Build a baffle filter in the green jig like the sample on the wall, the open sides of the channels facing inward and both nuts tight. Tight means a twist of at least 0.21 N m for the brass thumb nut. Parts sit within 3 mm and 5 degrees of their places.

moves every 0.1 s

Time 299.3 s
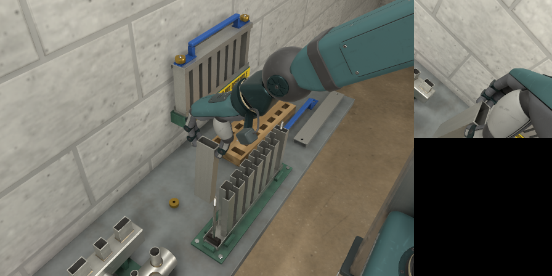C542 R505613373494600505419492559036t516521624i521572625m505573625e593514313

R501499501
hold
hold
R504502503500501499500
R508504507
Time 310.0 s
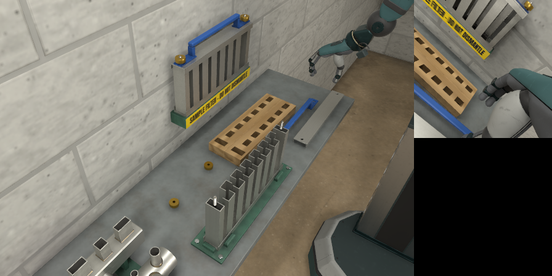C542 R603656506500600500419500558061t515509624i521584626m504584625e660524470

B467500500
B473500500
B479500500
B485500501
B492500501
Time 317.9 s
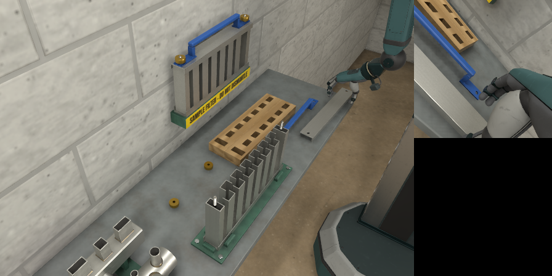C542 R629691522502600510420496560062t516508624i521585625m504585625e650551506

R472490479498499509500
R475492481498499508500
R483498485499499506500
R490506491
R495515496
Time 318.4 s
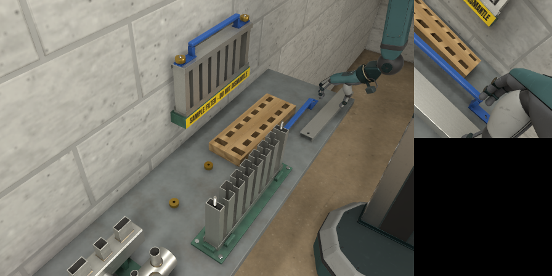C542 R619689514491599507420488558062t516508624i521585625m504585625e644552500

R498516498500500501500
R499509499
R500502499500500500500
hold
hold
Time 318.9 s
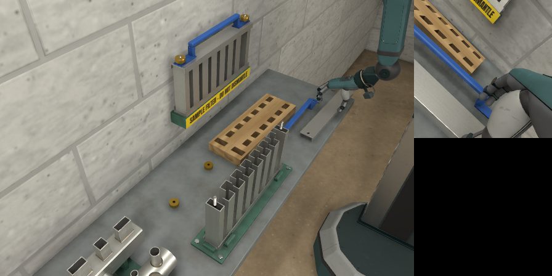C542 R618693513490599507420488558062t516508624i521585625m504585625e641556501

B504500500
B514500500
B523500500
B524500500
B514500500
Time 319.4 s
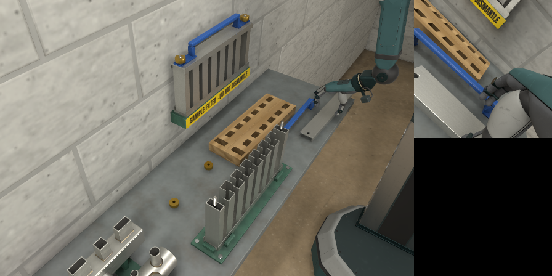C542 R613693507490599507419488558062t516508624i521585625m504585625e637556495

hold
hold
hold
hold
hold
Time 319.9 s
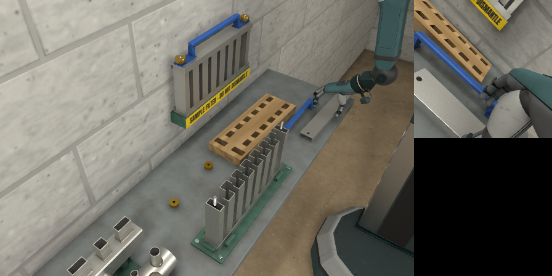C542 R613693506490599507420488558062t516508624i521585625m504585625e637556494

hold
R503493507497502497500
R506487512495504493500
R507488513495504493500
R506496511496503495500
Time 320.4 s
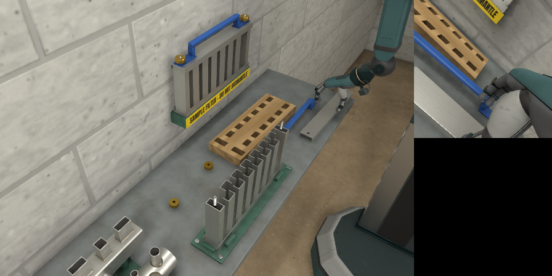C542 R615689510497600502421496562062t516508624i521585625m504585625e642550494

R503507506497502497500
R501515503
R501512501
hold
hold
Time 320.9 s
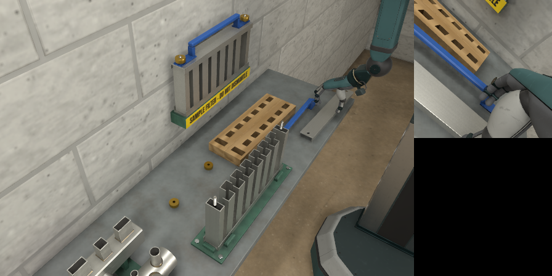C542 R616693511500600500423500563062t516508624i521585625m504585625e641552496

hold
R500500500 B496500500
B487500500
B478500500
B478500500
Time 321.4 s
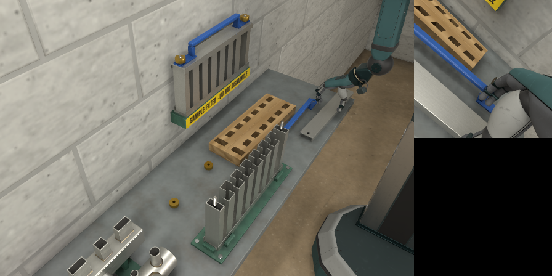C542 R619693515500600500423500563062t516508624i521585625m504585625e644552500

hold
hold
hold
hold
R502500502
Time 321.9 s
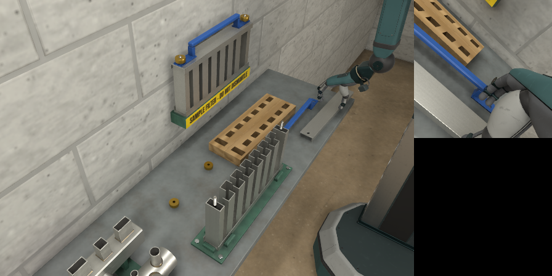C542 R620693517500600500423500563062t516508624i521585625m504585625e645552502

hold
hold
hold
hold
R500507500500500500500
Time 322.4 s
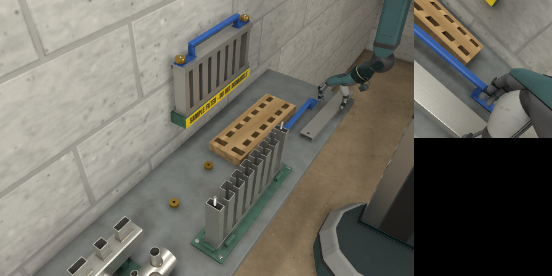C542 R621693518500600500423500563062t516508624i521585625m504585625e645553502

R500514500
R501518501
R501518501
R501518500
R501516500
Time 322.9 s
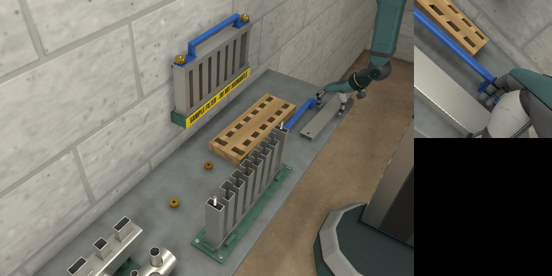C542 R621702518500600500423500563062t516508624i521585625m504585625e642561506

R500510501
hold
hold
hold
Rt500513500i500488500m500488500
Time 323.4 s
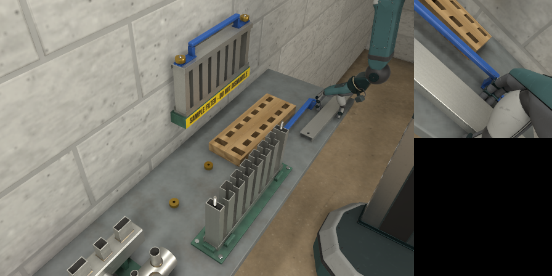C542 R621704518500600500423500563062t516508624i521585625m504585625e641564506

hold
Rt500511500i500488500m500488500
Rt500504499i500496499m500498499
Rt501521496i499487497m500493498
Rt503536490i499478494m500489496
Rt503539487i499474493m500486496
Rt503540487i499472493m500484496
hold
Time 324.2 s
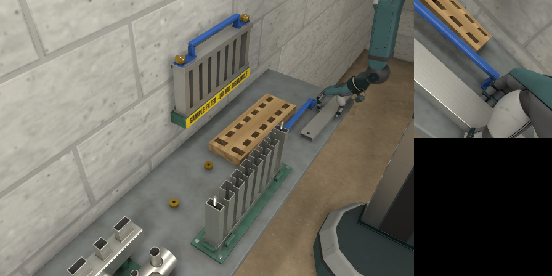C542 R621704518500600500423500563045t515517624i521576625m504577625e641564506

hold
Ri500473492
R502496502
R504488504500502500500
R503479506
R501472505
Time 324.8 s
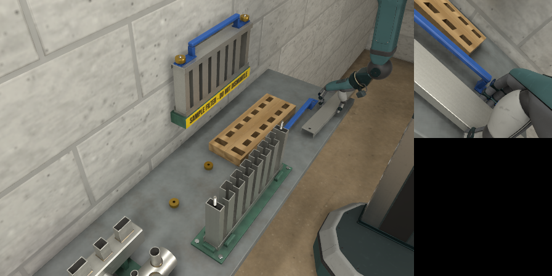C542 R622699519500600500424500565045t515517625i521576625m504576626e643560506

R498463503
R494455501500499500500
R490451500500498500500
R488449499500497500500
R488448498500497500500
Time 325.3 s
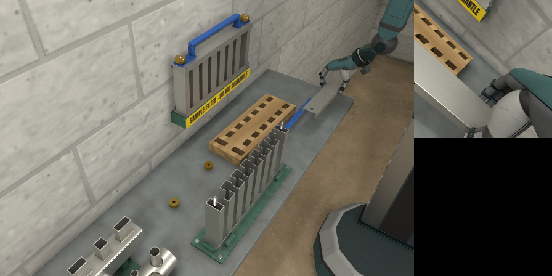C542 R618676520500600500422500563045t515517625i521576625m504576626e654539495

R488447497500497500500
R489449497
R489452497500498500500t504541486m501485495
R490458498500498500500
R492466498500498500500
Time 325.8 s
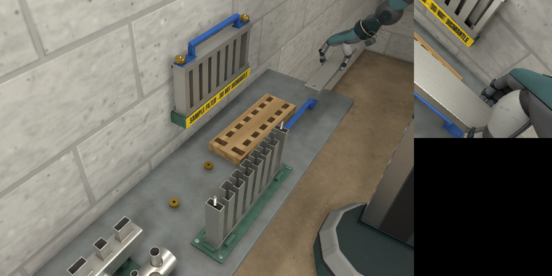C542 R612652518500600500420500559045t515517625i522576625m504576626e670523480

R495478499
R497489500
hold
hold
hold
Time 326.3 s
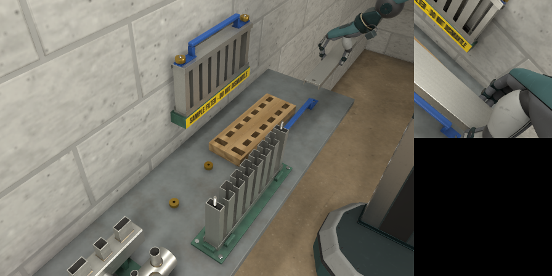C542 R611649518500600500419500559045t515517625i522576625m504576626e674521477

B502500500
B507500500
B515500500
B524500501
B532500501
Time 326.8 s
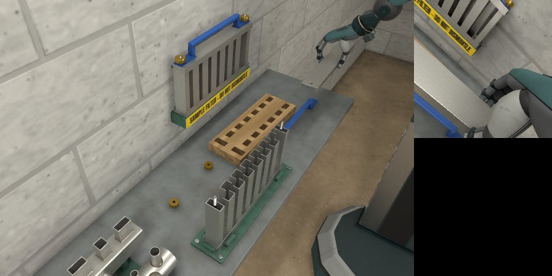C542 R607649512500600500419500559045t515517625i522576625m504576626e671521472

Rt505541486 B540500501
B547500501
B553500501
B558500501
B564500501
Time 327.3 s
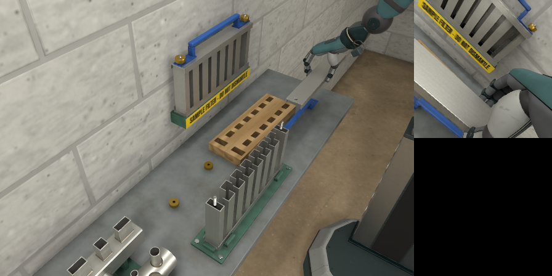C542 R591649490500600500419500559044t516517625i522576625m504576626e656521452

B568500501
B571500501
B573500502
B574500502
B575500502
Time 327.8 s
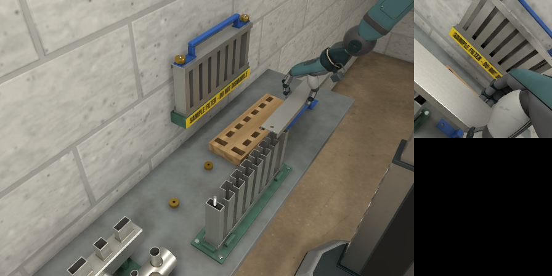C542 R569649459500600500419500558044t516517625i522576625m504576626e634521421

B573500501
B572500501
R501498500 B569500502
B565500502
B560500501
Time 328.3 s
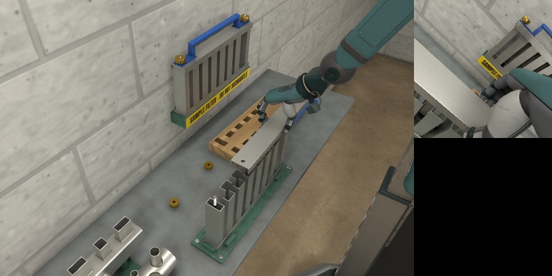C542 R548649429500600500418500558044t516517625i522576625m504576626e613521391

B556500501
B549500501
B542500501
B535500501
B528500501
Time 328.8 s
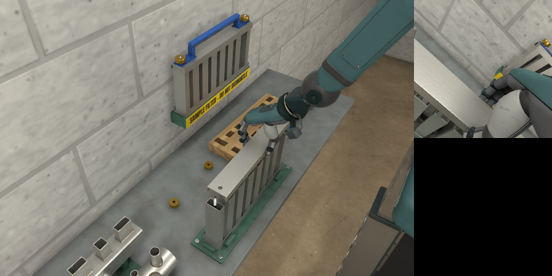C542 R535649410500600500418500557044t516517625i522576625m504576626e599521371

B520500500
B511500500
hold
hold
hold
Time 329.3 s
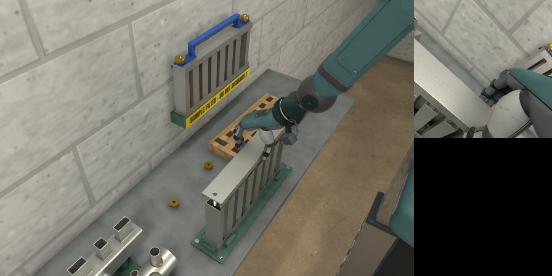C542 R533649407500600500418500557044t516517625i522576625m504576626e596521366

hold
hold
hold
hold
R501504505500501500500
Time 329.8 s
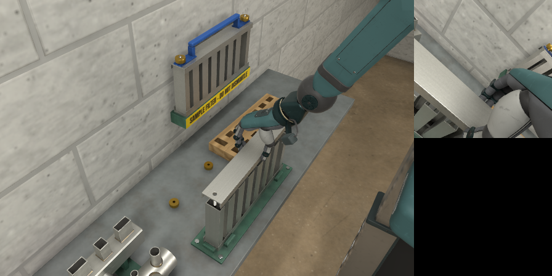C542 R532649407500600500418500557044t516517625i522576625m504576626e596521366

R502510510500502500500
R503514513500502499500
R503513512500502499500
R503507507
R502501503
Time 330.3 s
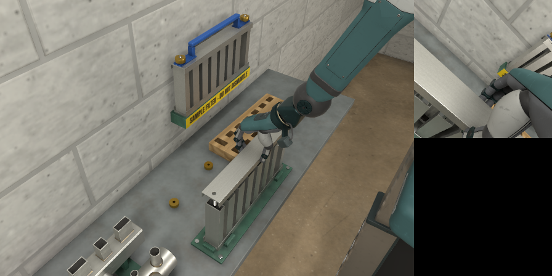C542 R533655412501600500420501560044t516517625i522576625m504576626e591524372

hold
hold
hold
R501497500501499500500
R501497500502498500500
R501500500
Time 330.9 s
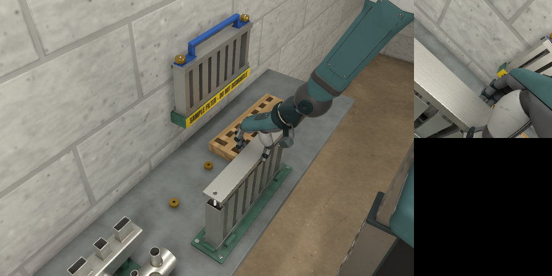C542 R534655412501600502419500559044t516517625i522576625m504576626e591524372

R500503500
R500504500
R500504500
R500504500
R500503500
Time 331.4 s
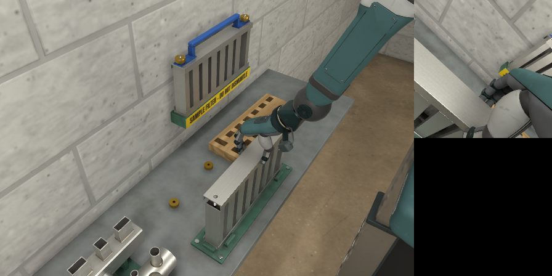C542 R534658412501600502419500559044t516517625i522576625m504576626e589526374

R500503500
R501504500
R501504500
R500504500
R500504500
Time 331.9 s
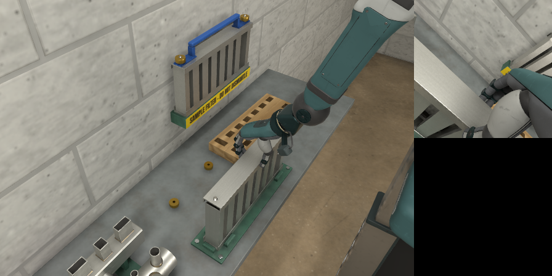C542 R534661412501600502419500559044t516517625i522576625m504576626e587528375

R500504500
R501503500
R501503500
R501504499
R500504500
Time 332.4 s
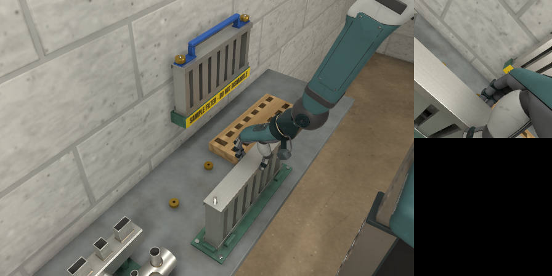C542 R534664412501600502419500559044t516517625i522576625m504576626e585529377

R500502500
hold
hold
R500498500
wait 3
R500500500t502526494i499484497m500491498
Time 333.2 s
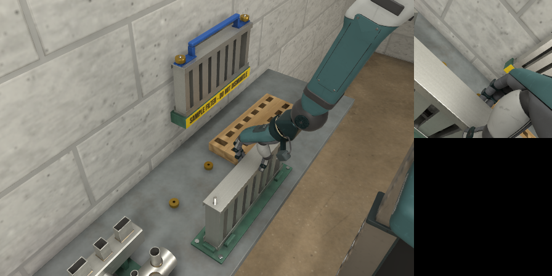C542 R534664412501600502419500559044t516517625i522576625m504576626e584530377

Rt500505500i500497500m500498500
Rt500498500i500502500m500502500
Rt500497500i500504500m500504500
Rt500492499i500507499m500508499
Rt500492499i500509499m500508499
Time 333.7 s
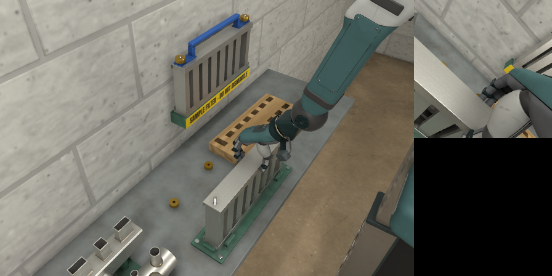C542 R533664412501600502419500559054t516512625i522580625m504581626e584530377

Rt499495500i500504500m500504500
Rt499500500
Rm500499500
Rt500502500
hold
Rt500501500
hold
R500498500t500510500i499490500m500491500
R501492500t500513500i499488500m500488500
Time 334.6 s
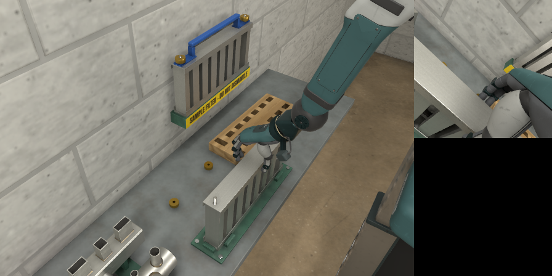C542 R534664412501600502419500559057t515511624i521582626m504583625e584530377

R500485499501500501500t500503500i500498500m500499500
R498480498503500504500t501513498i500494499m500498499
R495479497505499508500t502526494i500485497m500494498
R491480495509499514500t502527494i499482497m500490498
R488481494510499517500t499494502i500501501m500499501
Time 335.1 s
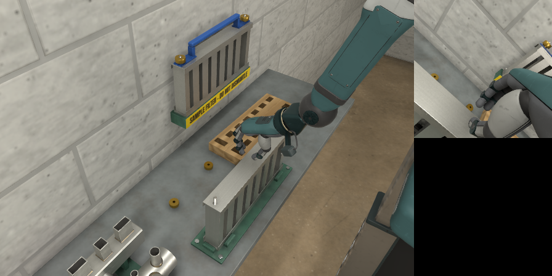C542 R531655411490599510419486557016t517537620i521564623m504572624e589525372

R489484493510499516500m500500501
R491488495507499513500
hold
R498499499501500502500
hold
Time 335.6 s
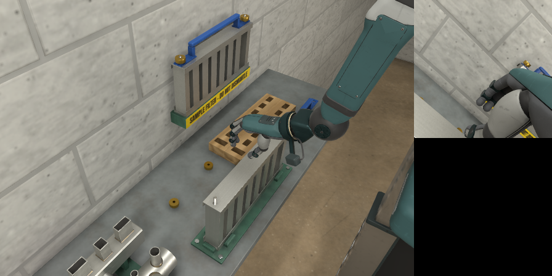C542 R527649410472594519423466554036t515521625i521572625m504572625e588526372

R500500499
hold
hold
B495500497
B483500491
B469500482
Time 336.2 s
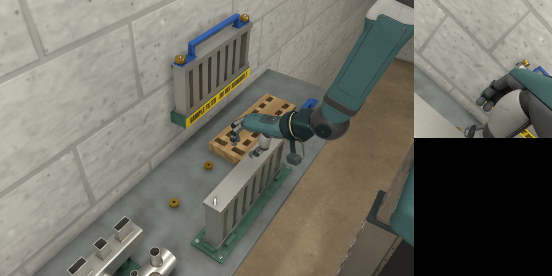C542 R529650412473594520423466555036t515521625i521572625m504572625e590526374

B456501474
B447502468
B440502466
B437502465
R501500501 B437502465
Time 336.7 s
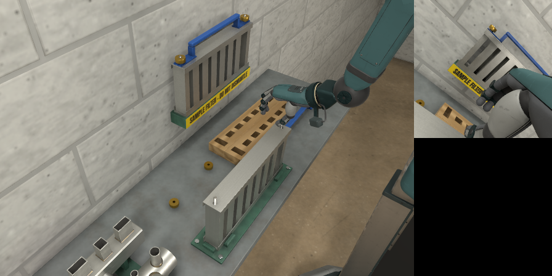C542 R552649446475594522430466563036t515521625i521572625m504572625e609526400

B440502466
B448501471
B458501476
B471501483
R498500498 B485500492
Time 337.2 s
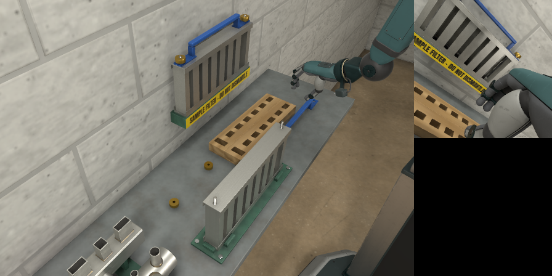C542 R577649473477594525437466570036t515521625i521572625m504572625e628526422

B492500502
R498500498501500500500 B486500509
B471500516
B457499524
B447499530
